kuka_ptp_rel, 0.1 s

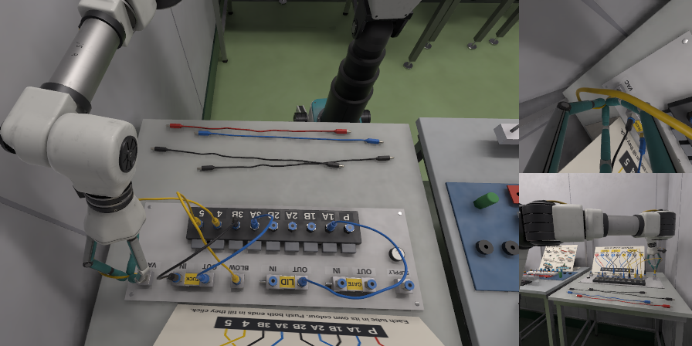R joints 95 67 -91 58 -98 64 60, 698 -635 99, 41 -20 -89, -31 89 -34, 2, tips 0 -7 201, 6 3 200, -7 4 201. Torso joints 303. Base. Camera 762 -381 654, -43 0 -90, 3 100 -1

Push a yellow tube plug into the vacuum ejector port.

PTP_REL {A1 -0.03, A2 0.09, A3 -0.01, A4 0.20, A5 -0.04, A6 -0.02, A7 0.12}
GRIP(17.3)
SET_thumb({thumb_x 0.0, thumb_y 2.0, thumb_z -1.2})
SET_index({index_x -2.5, index_y -0.9, index_z -1.2})
SET_middle({middle_x 2.6, middle_y -1.6, middle_z -1.7})
